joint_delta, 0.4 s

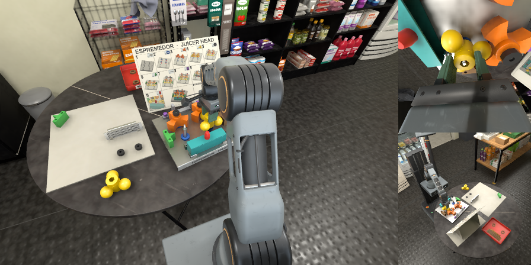R joints 12 32 91 0 57 70, 547 -101 112, 0 0 -100, 99 15 0, 40. Torso joints 380. Base. Head -20 49. Camera 13 140 665, 62 -23 -75, -34 -94 0

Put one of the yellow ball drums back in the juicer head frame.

R500506506500488500460
